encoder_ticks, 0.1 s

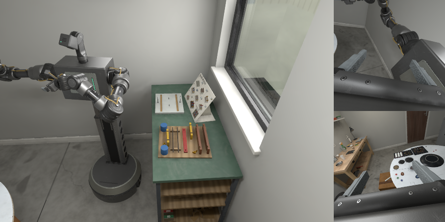R joints -27 79 74 133 -65 -5 -65, 459 -473 558, 93 21 -31, 21 -98 -1, 110. L joints 86 11 -49 121 -53 22 -66, 280 -108 583, -49 -80 -34, -87 44 22, 110. Torso joints 928. Base. Camera 1284 706 1229, -78 -9 -62, -11 99 0
1736,2948,2890,3566,1313,1992,1313,110,3030,2177,1492,3428,1446,2300,1293,110,928,0,0,2048

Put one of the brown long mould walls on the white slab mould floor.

1734,2950,2887,3567,1316,1989,1314,110,3029,2179,1492,3427,1446,2302,1291,110,928,23,1,2108
